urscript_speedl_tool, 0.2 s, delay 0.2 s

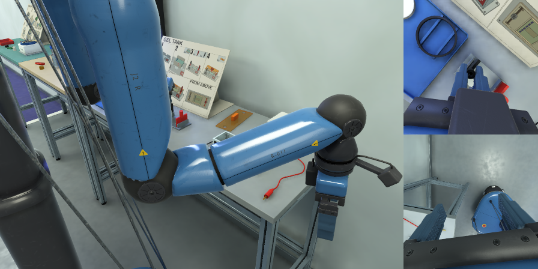R 244 458 431, 11 99 2, -42 6 -91, 94. L -162 534 1139, 11 91 41, 97 0 -25, 15. Base. Camera 619, -1 52 85, 100 3 0

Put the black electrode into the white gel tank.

speedl(in_tool([0.000, 0.000, 0.000, 0.00, 0.00, 0.00]), a=5) # right
rq_move(0) # right
speedl(in_tool([0.007, 0.127, -0.196, 0.00, 0.00, 0.00]), a=5) # left
rq_move(230) # left
set_base([0.000, 0.000, 0.00])
